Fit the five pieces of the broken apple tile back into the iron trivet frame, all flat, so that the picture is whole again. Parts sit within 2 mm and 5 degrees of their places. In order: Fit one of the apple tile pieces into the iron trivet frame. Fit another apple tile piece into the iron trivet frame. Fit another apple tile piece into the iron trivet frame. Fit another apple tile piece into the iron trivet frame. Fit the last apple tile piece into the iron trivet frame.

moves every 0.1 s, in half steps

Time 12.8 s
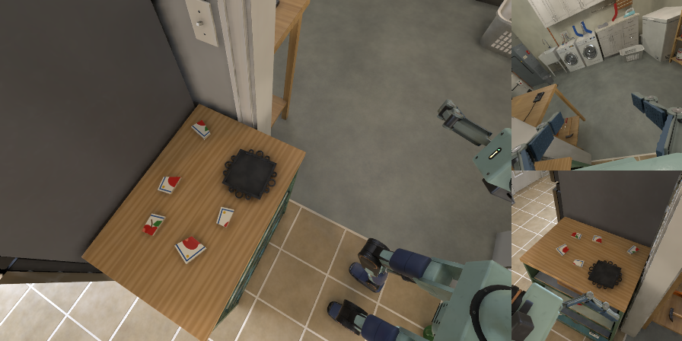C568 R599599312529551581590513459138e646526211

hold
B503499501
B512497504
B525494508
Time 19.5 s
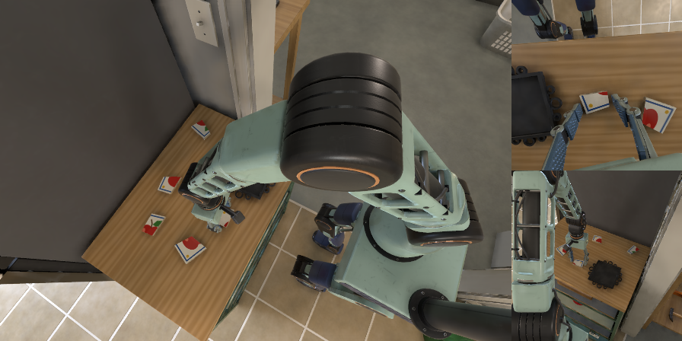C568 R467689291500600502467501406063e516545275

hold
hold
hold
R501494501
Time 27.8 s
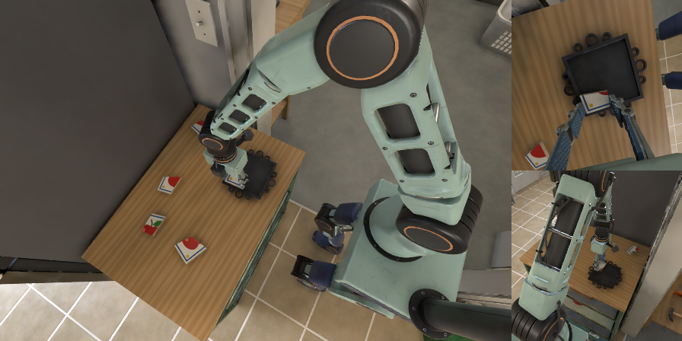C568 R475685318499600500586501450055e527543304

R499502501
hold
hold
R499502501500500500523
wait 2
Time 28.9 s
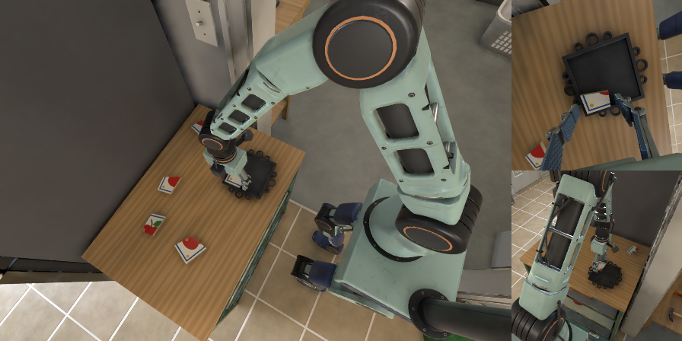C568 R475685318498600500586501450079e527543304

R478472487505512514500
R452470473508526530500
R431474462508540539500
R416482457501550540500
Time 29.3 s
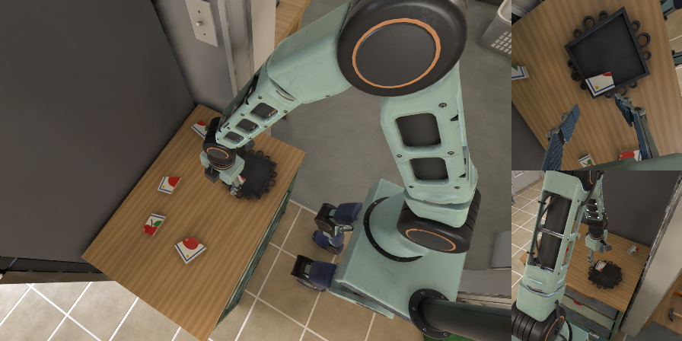C568 R465679314479598506574520435079e530538295

R408490454491554532500
R406494450483558523500
R404496447478558514500
R405498448475558511500
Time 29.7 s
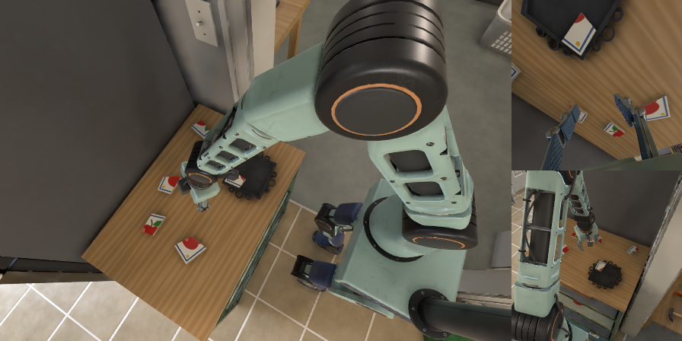C568 R445677303466593509536522409079e522541285

R404502449474558507500
R404506449474556501500e445544450
R408510451476554492500
R420514456479550476500
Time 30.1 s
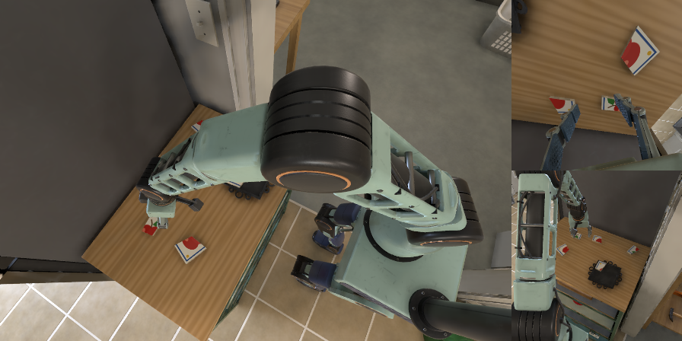C568 R424678293469595505494504400079e510551275

R433516464483544467500
R445520471489532464500
R462522478495522467500
R479520489498512480500
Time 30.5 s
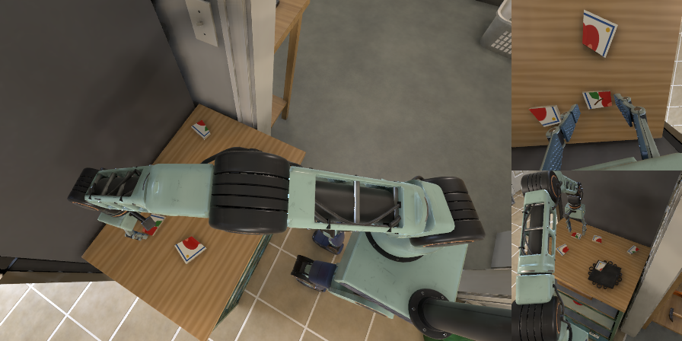C568 R413682286496600502468501405079e494574270

R490518495499504493500
hold
R499502501
hold
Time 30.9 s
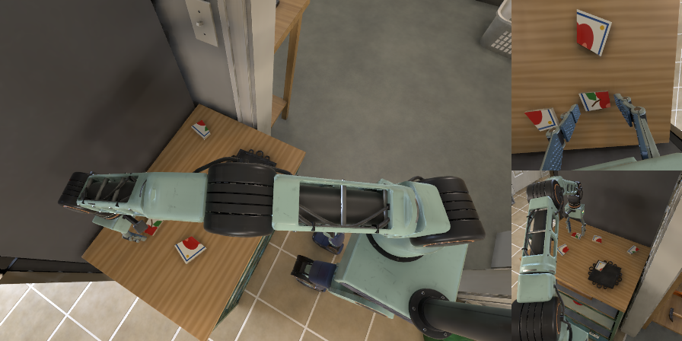C568 R412685286500600501466501406079e492580271

R500500500
R500500500
R500506500
R500512500
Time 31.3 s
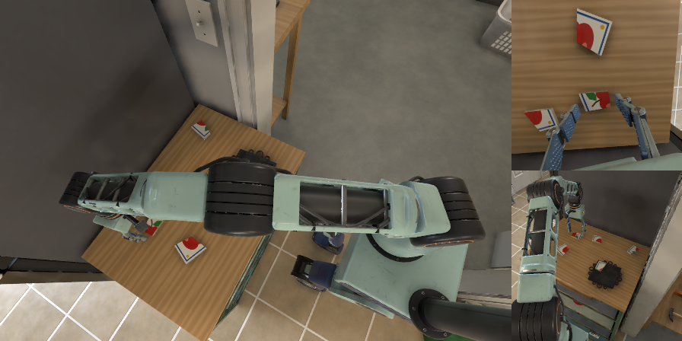C568 R412685286499600501466501406079e492579271

R500514500
R500514500
R500510500
R500506500
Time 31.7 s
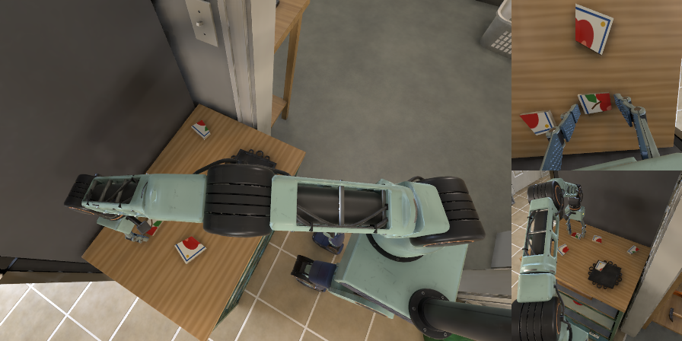C568 R412688286500600501466501406079e492581271

hold
hold
hold
R499500501500500500476
hold
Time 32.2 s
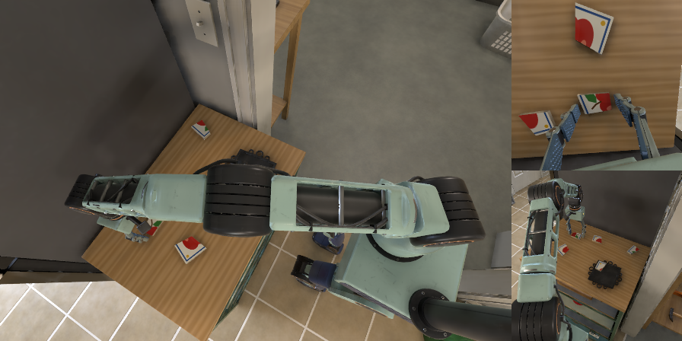C568 R412689286499600501466501406076e492581271

hold
hold
hold
hold
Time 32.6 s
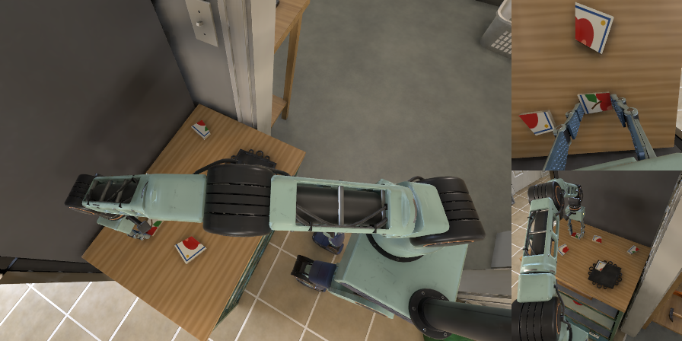C568 R412689286500600501466501406062e492581271

R503492500
R505478503500498503504
R514468509502492511500
R530466521504484523500
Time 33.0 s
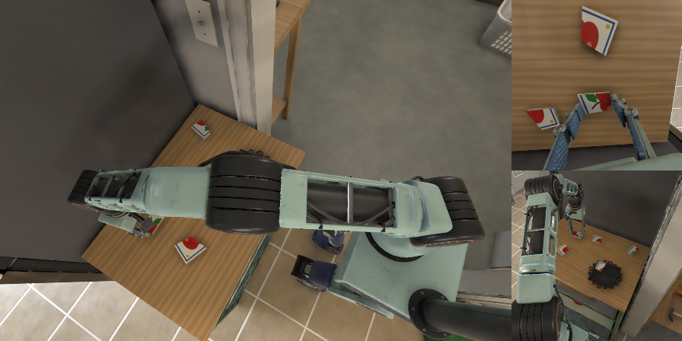C568 R414684288493600502470500404062e494575271

R544468528507478532500
R562468539511468533500
R581470551518456532500
R594474560523448522500
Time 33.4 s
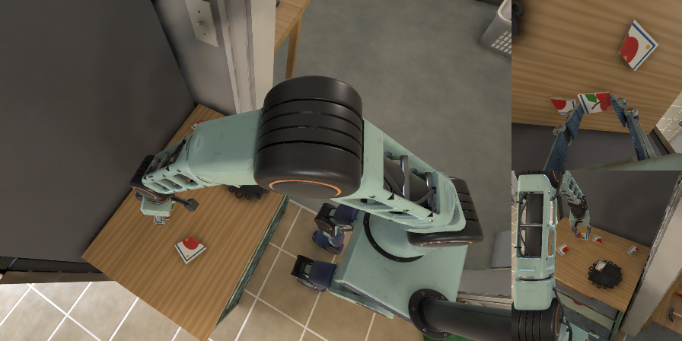C568 R428677297467594507497506400062e510551275

R601482562524444506500
R601490562526444493500
R604494562526444490500
R608498564525444486500
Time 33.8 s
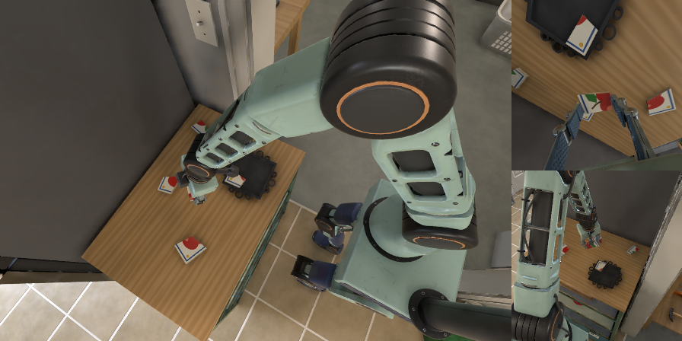C568 R450674310465593510539524411062e525539286

R608502567525444483500
R604510565517444474500
R601514562506446462500
R590518556495454456500
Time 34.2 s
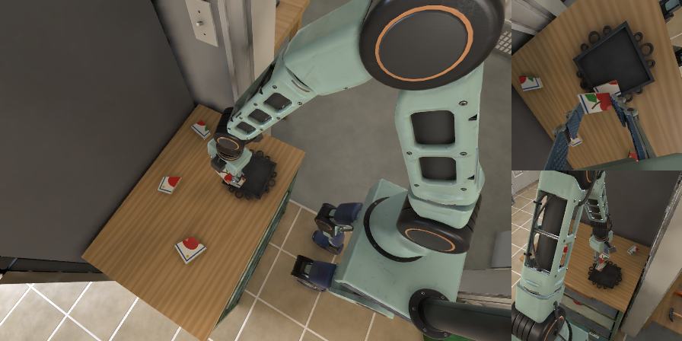C568 R473676323482598508576519438062e534536297

R571522544488464460500
R545524527487478471500
R519520512492492485500
R505514503
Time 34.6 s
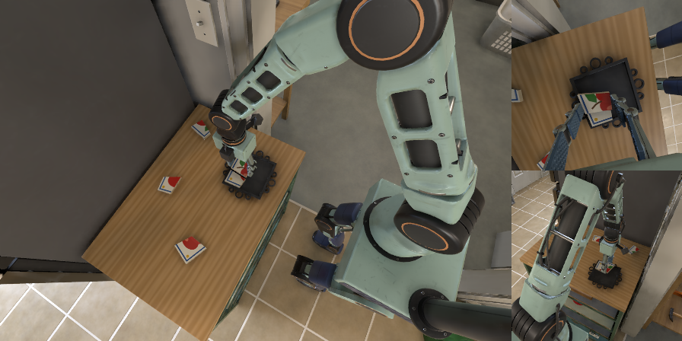C568 R481681328499600499585500448062e533541307

R500506500501500499500
hold
hold
hold
R500502500
